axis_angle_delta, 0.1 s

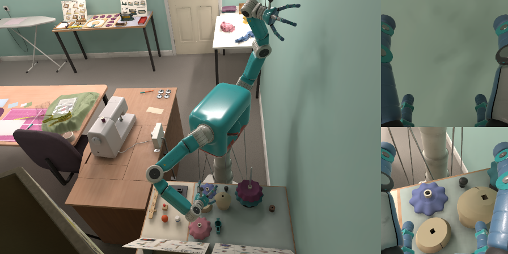R 136 -411 966, -19 90 -41, 75 -14 -65, 126, tips 0 -73 123, 72 0 123, 0 73 123, -73 0 123. L 308 108 1800, 98 -14 -13, -6 -89 46, 126, tips 0 73 123, 73 0 123, 0 -73 123, -73 0 123. Base. Camera 644 -1058 2326, -47 54 -70, 82 57 -11

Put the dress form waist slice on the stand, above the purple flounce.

right position: -2.5 0.4 -4.6; rotation: 0.85 0.12 0.52 1.5; thumb: 0.0 -0.1 0.0; index: 0.0 0.0 0.0; middle: 0.0 -0.1 0.0; ring: 0.0 0.0 0.0
left position: 0.1 0.0 0.0
base: 0.0 0.0 0.0
